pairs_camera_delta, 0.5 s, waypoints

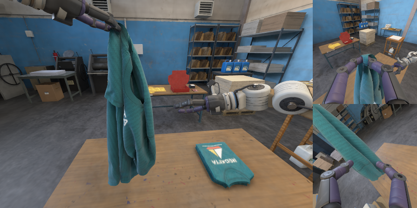R 90 18 445, -92 17 36, 39 28 88, 56, tips 0 -37 146, 0 36 147. L -119 -215 328, 59 -10 80, 80 24 -55, 0, tips 0 6 147, 0 -9 148. Base. Head -13 24. Camera 805, 0 -91 -41

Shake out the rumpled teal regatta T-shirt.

R: position x=+1 y=+16 z=+21 rotation rx=+17.1 ry=-6.8 rz=-8.1 grip=+1 thumb thumb_x=+0 thumb_y=-1 thumb_z=+0 index index_x=+0 index_y=+0 index_z=+0 | L: position x=+0 y=-1 z=+0 rotation rx=+0.0 ry=+0.0 rz=+0.0 thumb thumb_x=+0 thumb_y=-28 thumb_z=-17 index index_x=+0 index_y=+38 index_z=-26 | head pan=+0.0 tilt=+0.1
